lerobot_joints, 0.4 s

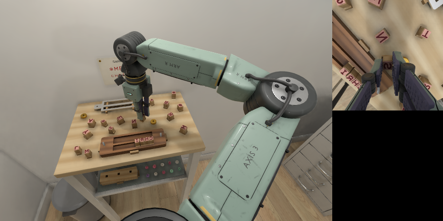R joints 60 109 -76 112 -68 95 2, 654 -3 82, 0 -1 -100, 80 -60 1, 15. Torso joints 581. Base. Camera 237 -16 476, 72 -14 -68, -19 -98 0
{"j1.pos": 60.3, "j2.pos": 108.6, "j3.pos": -76.2, "j4.pos": 112.4, "j5.pos": -67.9, "j6.pos": 95.3, "j7.pos": 2.3, "grip.pos": 13, "t1.pos": 581.3, "forward.pos": 0.0, "left.pos": 0.0, "turn_left.pos": 0.0}

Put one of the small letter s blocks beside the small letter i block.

{"j1.pos": 60.8, "j2.pos": 107.2, "j3.pos": -72.5, "j4.pos": 119.2, "j5.pos": -66.5, "j6.pos": 96.5, "j7.pos": -6.7, "grip.pos": 10, "t1.pos": 581.3, "forward.pos": 0.0, "left.pos": -0.2, "turn_left.pos": 0.0}
